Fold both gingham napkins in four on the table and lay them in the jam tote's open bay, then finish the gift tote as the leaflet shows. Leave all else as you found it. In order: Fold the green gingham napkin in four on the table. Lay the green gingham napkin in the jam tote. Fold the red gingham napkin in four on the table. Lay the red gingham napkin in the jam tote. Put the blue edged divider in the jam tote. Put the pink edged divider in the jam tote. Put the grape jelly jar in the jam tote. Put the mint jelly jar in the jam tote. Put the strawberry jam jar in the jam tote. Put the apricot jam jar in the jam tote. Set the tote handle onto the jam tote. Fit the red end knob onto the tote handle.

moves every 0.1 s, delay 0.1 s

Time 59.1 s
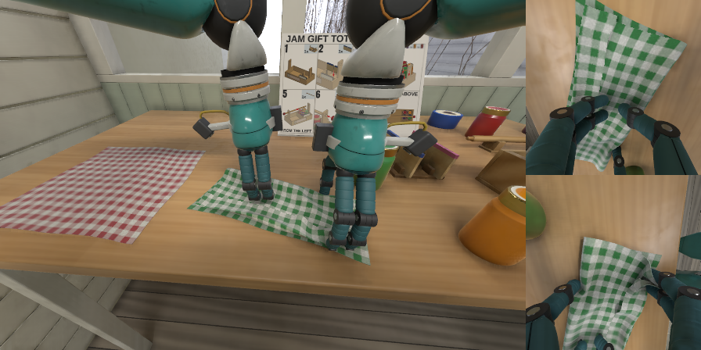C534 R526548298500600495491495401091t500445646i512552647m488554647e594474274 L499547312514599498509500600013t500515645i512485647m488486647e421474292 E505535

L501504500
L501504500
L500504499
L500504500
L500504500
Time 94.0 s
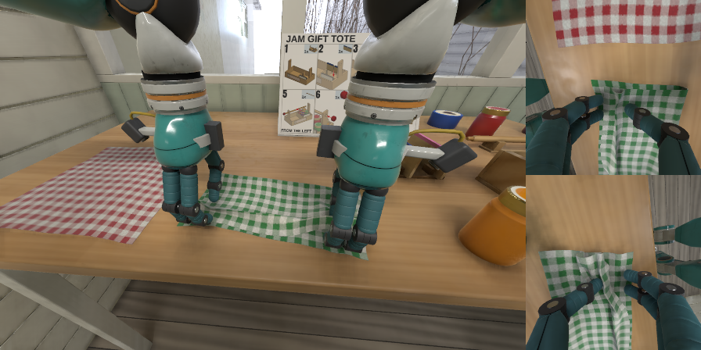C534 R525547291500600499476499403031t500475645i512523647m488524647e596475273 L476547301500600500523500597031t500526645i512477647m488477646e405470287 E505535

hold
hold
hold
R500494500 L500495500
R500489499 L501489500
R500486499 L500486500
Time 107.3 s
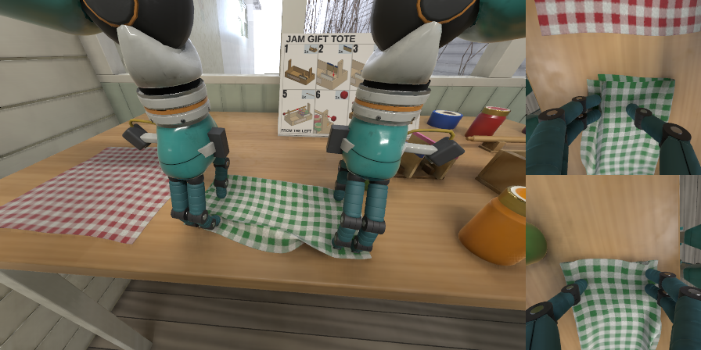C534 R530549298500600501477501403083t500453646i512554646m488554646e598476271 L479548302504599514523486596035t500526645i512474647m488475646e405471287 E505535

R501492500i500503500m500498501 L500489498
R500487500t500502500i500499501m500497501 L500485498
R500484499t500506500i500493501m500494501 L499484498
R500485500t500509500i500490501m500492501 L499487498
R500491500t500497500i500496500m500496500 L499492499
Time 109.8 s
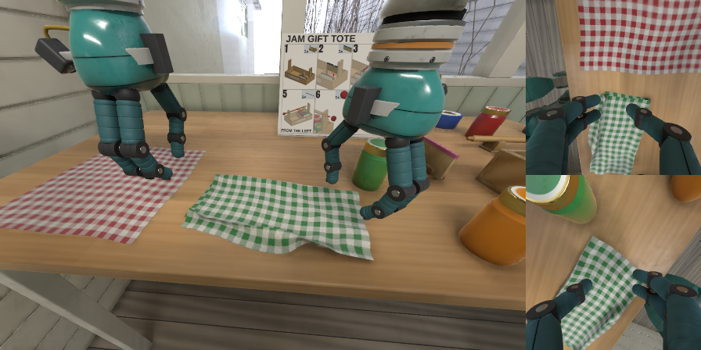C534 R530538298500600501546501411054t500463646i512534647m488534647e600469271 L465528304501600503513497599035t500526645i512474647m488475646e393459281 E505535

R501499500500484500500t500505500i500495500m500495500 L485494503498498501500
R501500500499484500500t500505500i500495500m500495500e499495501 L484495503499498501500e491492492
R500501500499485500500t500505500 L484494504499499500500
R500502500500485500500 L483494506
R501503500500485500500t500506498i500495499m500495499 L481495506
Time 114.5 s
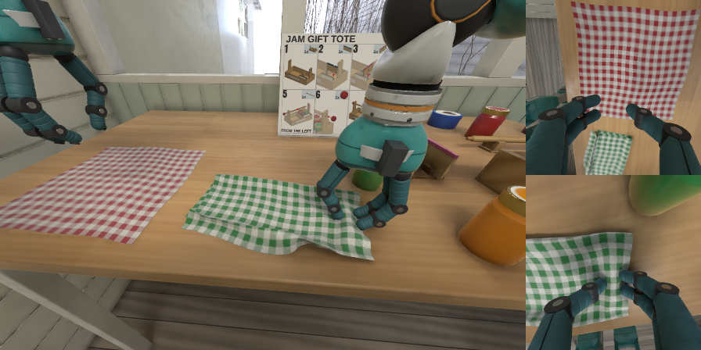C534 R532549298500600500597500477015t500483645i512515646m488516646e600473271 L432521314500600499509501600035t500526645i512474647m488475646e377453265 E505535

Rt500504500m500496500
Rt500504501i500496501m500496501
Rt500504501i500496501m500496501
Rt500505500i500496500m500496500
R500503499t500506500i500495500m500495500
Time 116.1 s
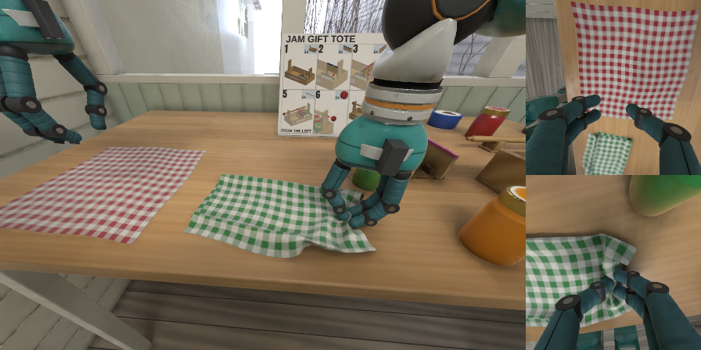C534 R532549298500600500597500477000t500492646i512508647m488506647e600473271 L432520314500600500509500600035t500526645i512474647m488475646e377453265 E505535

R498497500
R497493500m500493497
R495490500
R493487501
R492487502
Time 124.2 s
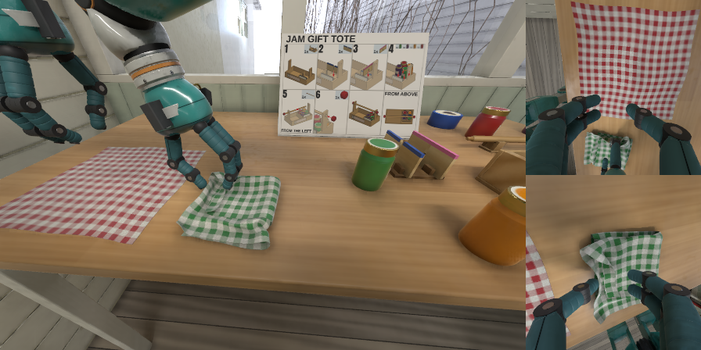C534 R478541310530595492593469479040t500471646i512528647m488528647e524471277 L432520314500600500509501600035t500526645i512474647m488475646e377453265 E505535

R505486499502500510500
R507487499502500512500
R508489498503500513500
R509490498503500513500
R508493498502500510500
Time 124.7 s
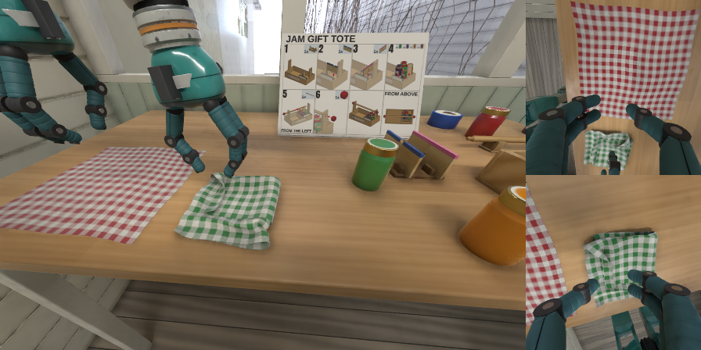C534 R480533309511599497597488478040t500471646i512528647m488528647e542466283 L432520314500600499509501600035t500526645i512474647m488475646e376453265 E505535

R505496499501500506500
R502498499500500503500
hold
hold
hold
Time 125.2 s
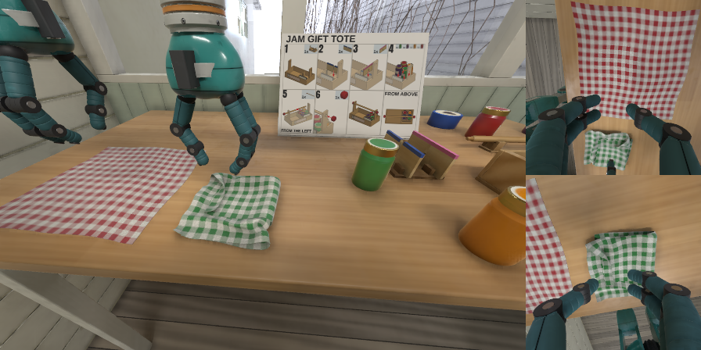C534 R482531309500600500597499478040t500471646i512528647m488528647e552466284 L432520314500600499509501600035t500526645i512474647m488475646e376453265 E505535

R505501499t500501500
R512501498500500501500m500499500
R521502497501499502500t500504499i500497499m500497499
R526503496501499502500t500503500i500497500m500496500
R527505496500499502500t500502500i500498500m500498500
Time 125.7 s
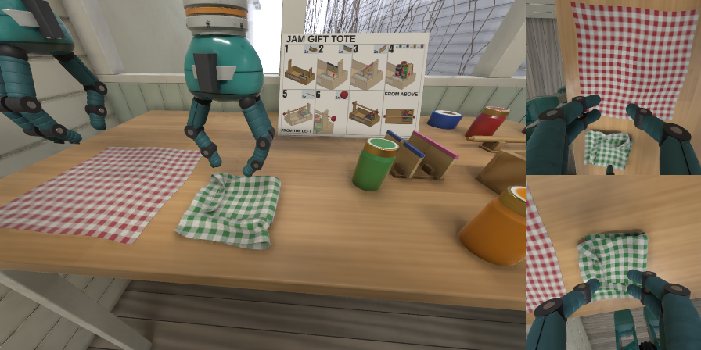C534 R489532308499600501598501478036t500473645i512527646m488526646e559467284 L432520314500600500509500600035t500526645i512474647m488475646e377453265 E505535

R524507497500499503500t500505499i500496499m500496499
R520508497501499503500t500501500i500499500m500499500
R516509497501499502500t500503500i500497500m500497500
R512511498500499501500t500501501
R509513499500499501500t500502500i500499500m500499500
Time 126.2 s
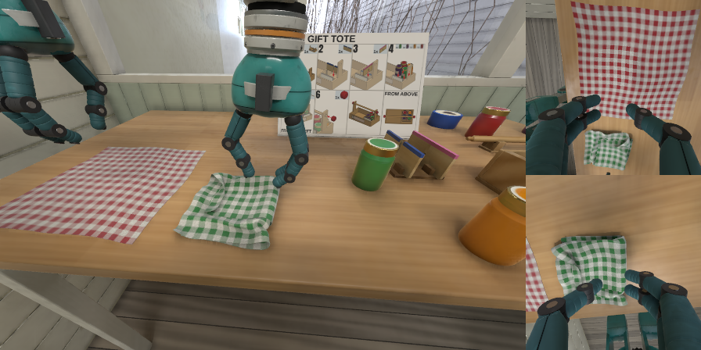C534 R500536306494600502598506480029t500477645i512523646m488523646e573469282 L432520314500600500509500600035t500526645i512474647m488475646e376453265 E505535

R506518500t500505498i500496499m500496499
R504522500t500499500i500499500m500500501
R502519500t500499501m500500501
R501513500i500501501
R501507500
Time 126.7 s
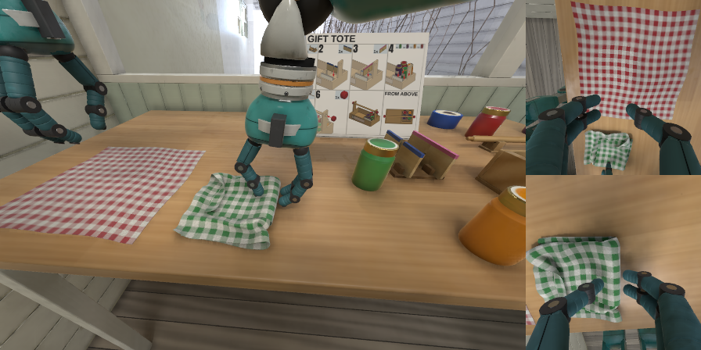C534 R503545306493600502598507481026t500478645i512521646m488521647e576474281 L432520314500600499509501600035t500526645i512474647m488475646e376453265 E505535

R500502500
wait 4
R500501500
R500502500
R500503500
R500503500
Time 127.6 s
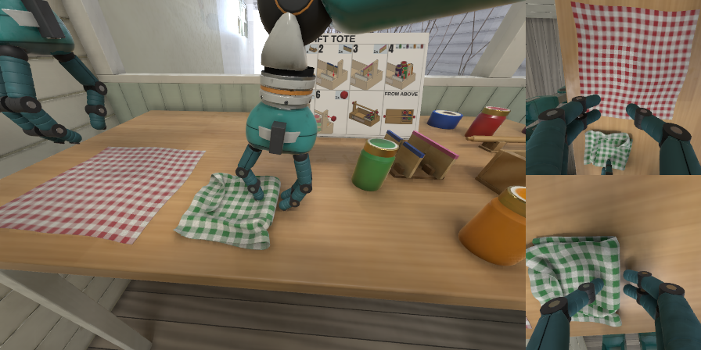C534 R503547306493600502598507481027t500478646i512522647m488521647e576475281 L432520314500600500509501600035t500526645i512474647m488475646e377453265 E505535

R500503500
R500503500
R499503500
R499503500
R500503500
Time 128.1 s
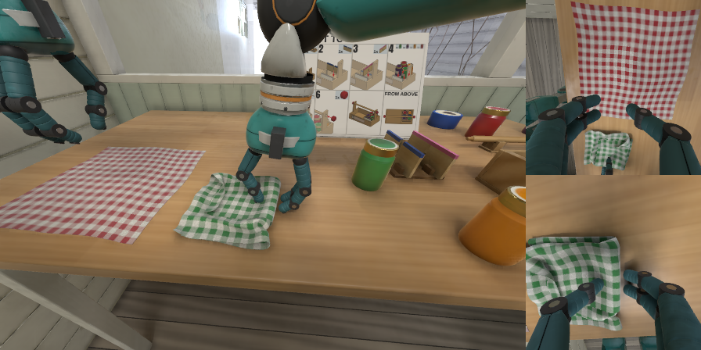C534 R502548306493600502598507481027t500478646i512522647m488521647e576476281 L432520314500600500509501600035t500526645i512474647m488475646e377453265 E505535

R500504500
Rm500501500
L500500501
Rm500501500
hold
Rt500505499i500496500m500497500
R500502500t500506500m500496501
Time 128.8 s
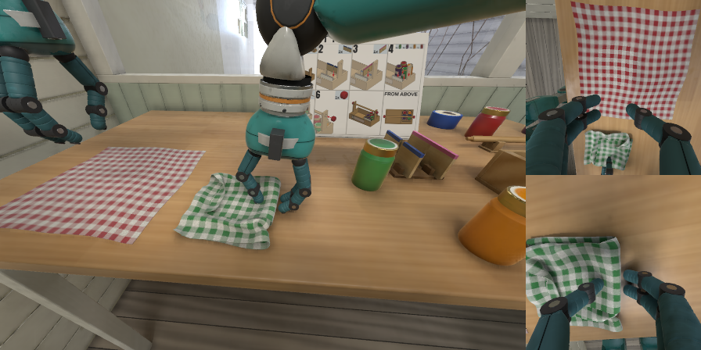C534 R503549306494600502598506481026t500478646i512522646m488521646e576477281 L432520314500600499509501600035t500526645i512474647m488475646e377453265 E505535

Ri500496500
Rt500505500i500496500m500496500
Rt500505500i500496500m500495500
Rt500505500i500496500m500495500
Rt500505500i500496500m500496500
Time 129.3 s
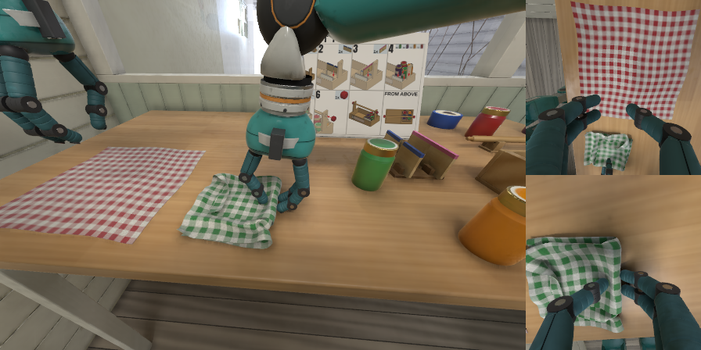C534 R503549306494600502598507481014t500486646i512516646m488517646e576477281 L432520314500600499509501600035t500526645i512474647m488475646e377453265 E505535

Rt500505500i500496500m500496500
R500503499t500505500i500496500m500495500
Rt500506500i500495500
Rt500501500i500494500m500495500
Ri500494499m500494499
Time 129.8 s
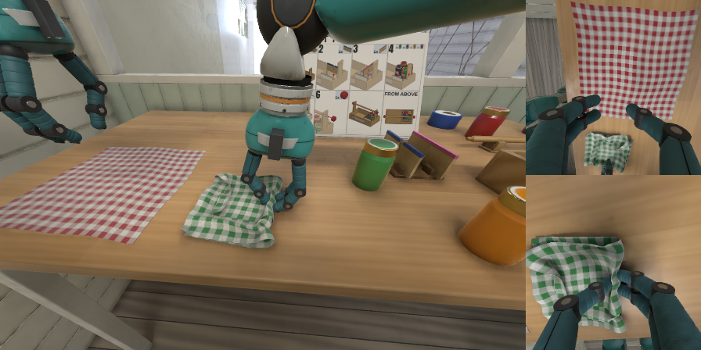C534 R502549306493600502598507481004t500491646i512512647m488513647e576477281 L432520314500600500509500600035t500526645i512474647m488475646e377453265 E505535

R501503500t500499499i500493499m500494499
Ri500493499m500494499
Rm500494499
Ri500493499m500494499
Ri500493499m500494499
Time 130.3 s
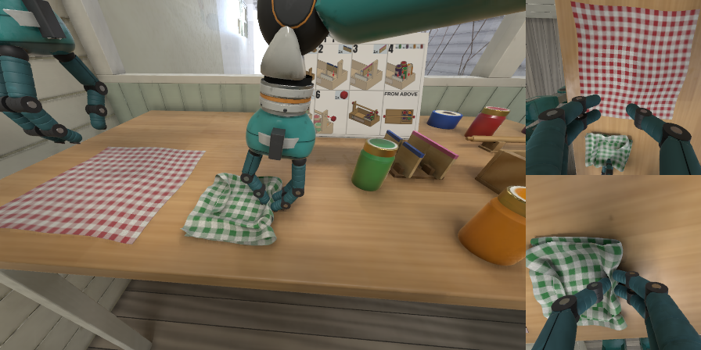C534 R503549306493600502598507481002t500488646i512507647m488508647e576477281 L432520314500600499509501600035t500526645i512474647m488475646e377453265 E505535

Rm500493499
Rt500502499i500497499m500495499
Rt500506498i500495498m500496498
Rt500510496i500492496m500493496
Rt500514494i500489495m500491495
Rt500514494m500490495
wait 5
R500499500
R499496499
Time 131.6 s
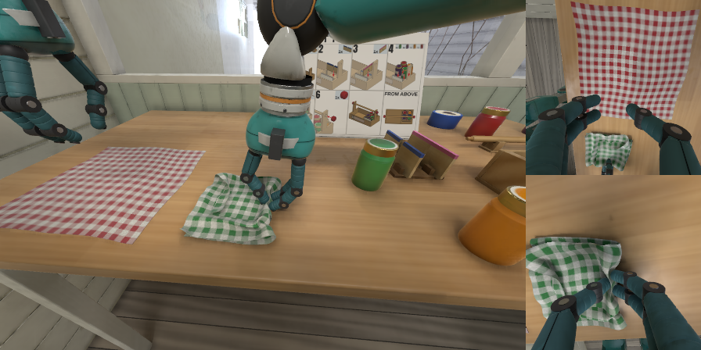C534 R502549306493600502598507481000t500488646i512504647m488505647e576477281 L432520314500600500509500600035t500526645i512474647m488475646e377453265 E505535

R498491499
R497487500m500491496
R497485501499500499500
R497484501499499498500
R497484501499499498500
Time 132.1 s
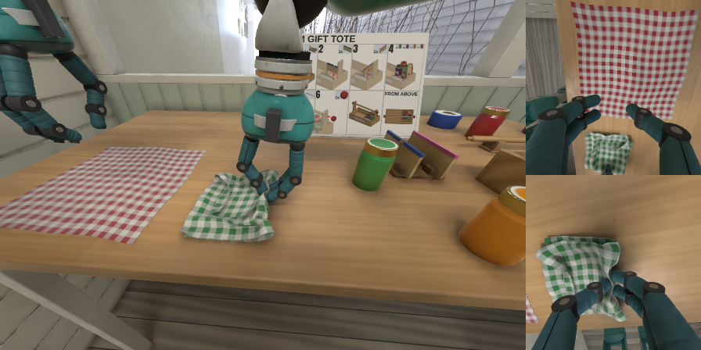C534 R501543306494600501598506481000t500489646i512504647m488505647e575474281 L432520314500600500509500600035t500526645i512474647m488475646e377453265 E505535

R497485501499499498500
R497485500499499498500
R498484500500499498500
R497484501500499498500
R496486501499499498500
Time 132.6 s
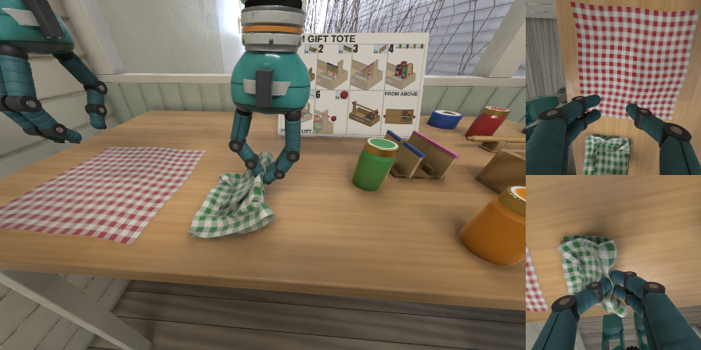C534 R500534306498600500599502483000t500489646i512504647m488505647e572468283 L432520314500600500509500600035t500526645i512474647m488475646e377453265 E505535

R496489500499499498500
R498493499
R499496500
hold
hold
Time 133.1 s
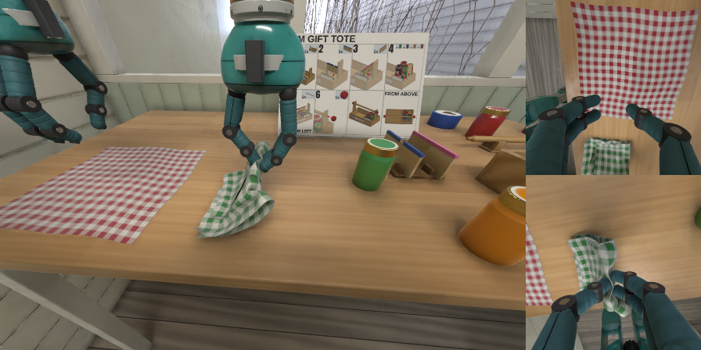C534 R499529307500600499599500484000t500489646i512504647m488505647e569465283 L432520314500600500509500600035t500526645i512474647m488475646e377453265 E505535

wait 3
R500495500
R500489500
R501482500
R501478499
R501475500
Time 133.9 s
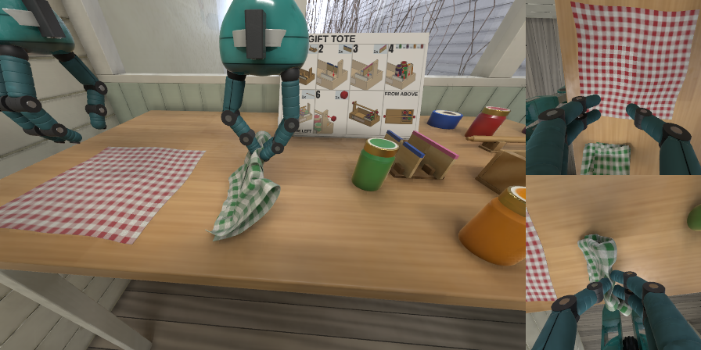C534 R499524307500600499599500484000t500489646i512504647m488505647e570463283 L432520314500600500509500600035t500526645i512474647m488475646e377453265 E505535

R502473501
R503472502
R504473501
R504476500500499500500
R506478500
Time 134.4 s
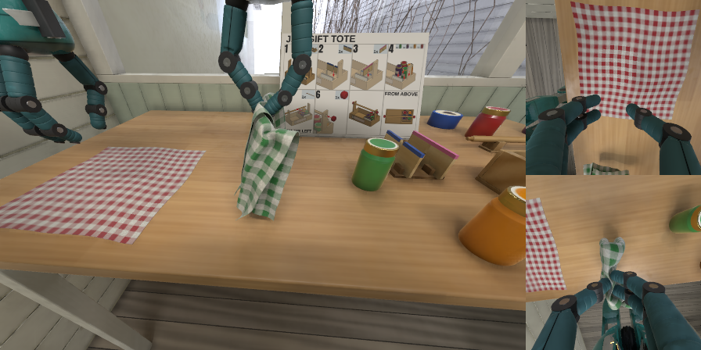C534 R500509307500600500599500484000t500489646i512504647m488505647e571455282 L432520314500600500509500600035t500526645i512474647m488475646e377453265 E505535

R509479500500499500500
R512479499500498500500
R516481499
R519481500500498500500
R522482500
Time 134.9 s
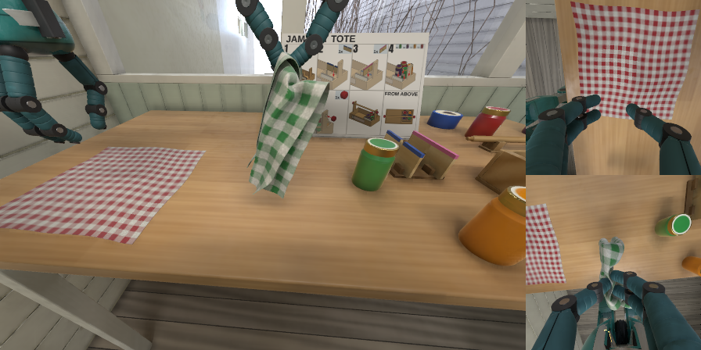C534 R507498307500600500599500487000t500489646i512504647m488505647e575449281 L432520314500600500509500600035t500526645i512474647m488475646e377453265 E505535

R524482500500498500500
R527483500
R529485499
R528488499499499500500
R526490499499498499500
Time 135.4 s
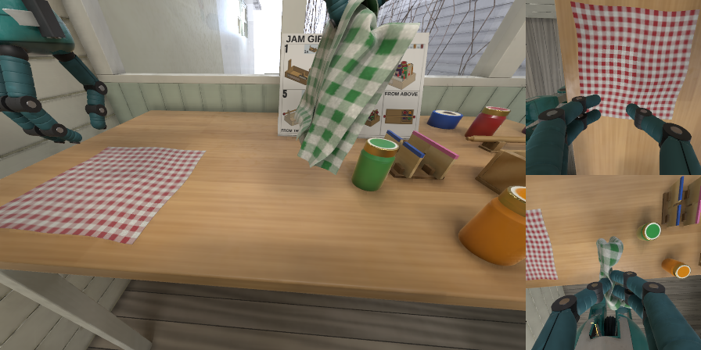C534 R521488306500600500599500489000t500489646i512504647m488505647e587445276 L432520314500600500509500600035t500526645i512474647m488475646e377453265 E505535

R520493499
R513495500500499500500
R506497500
R502499500
hold
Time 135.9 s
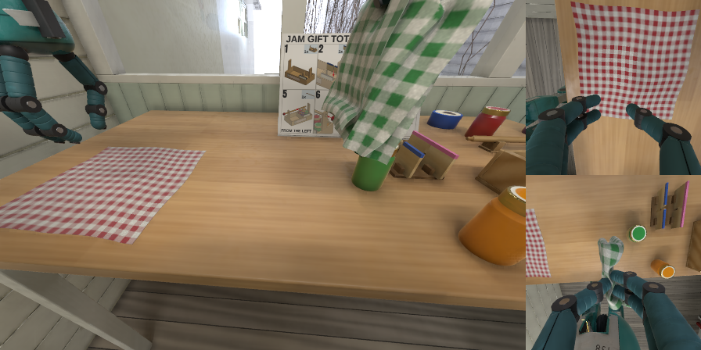C534 R529485306500600500600500492000t500489646i512504647m488505647e594444272 L432520314500600500509500600035t500526645i512474647m488475646e377453265 E505535

hold
hold
hold
hold
hold
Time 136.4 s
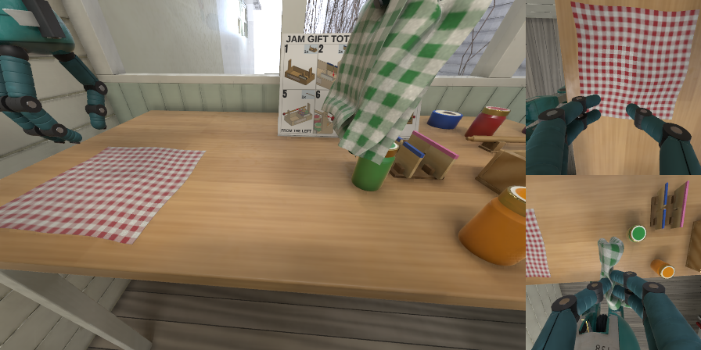C534 R529486306500600500600500492000t500489646i512504647m488505647e594444272 L432520314500600500509500600035t500526645i512474647m488475646e377453265 E505535

hold
hold
hold
hold
hold
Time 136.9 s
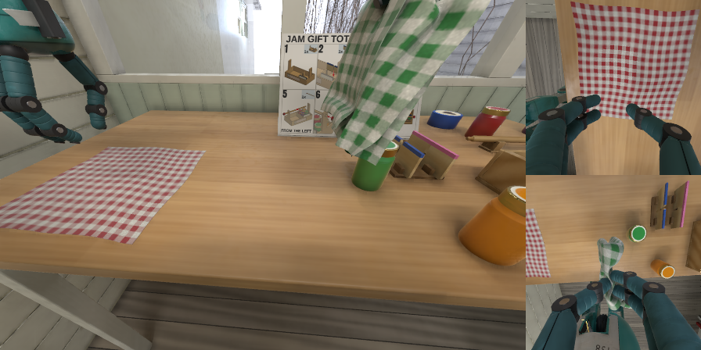C534 R529486306500600500600500492000t500489646i512504647m488505647e593444272 L432520314500600500509500600035t500526645i512474647m488475646e377453265 E505535

hold
hold
hold
hold
E498499
E482494
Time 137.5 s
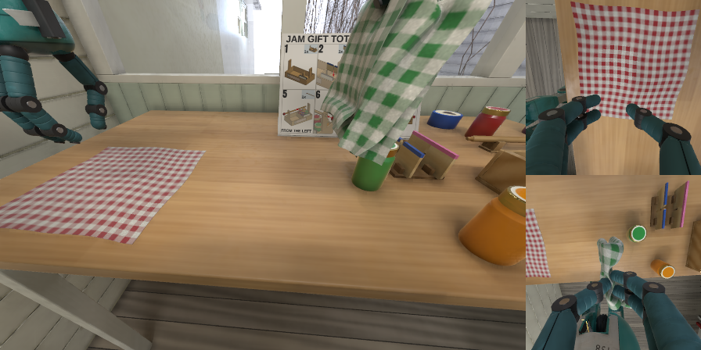C534 R529486306500600500600500492000t500489646i512504647m488505647e593444272 L432520314500600500509501600035t500526645i512474647m488475646e377453265 E505535

E454486
E419476
E390468
E372463
E370462
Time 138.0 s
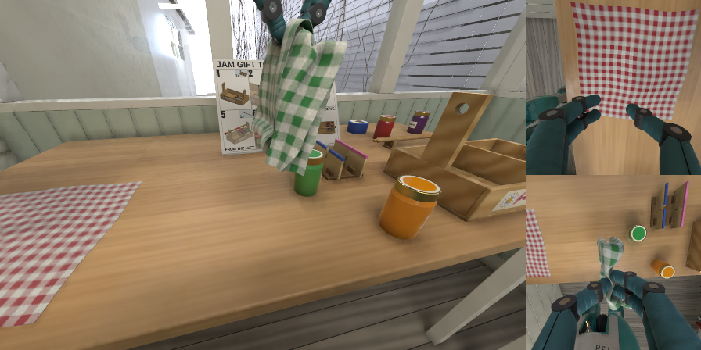C530 R506489311500600500598500519000t500489646i512504647m488505647e578447296 L411524292500600499482501598035t500526645i512474647m488475646e371456230 E485529

E384466
E412474
E448484
hold
hold
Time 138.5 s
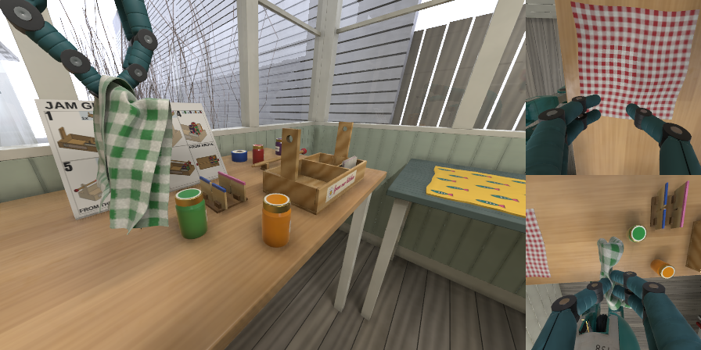C521 R464494297500600500571500570000t500489646i512504647m488505647e531452323 L394529228500600500431500572035t500526645i512474647m488475646e395461154 E455520

hold
hold
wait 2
R503497504500500501500
R507493508
R512489513499500501500
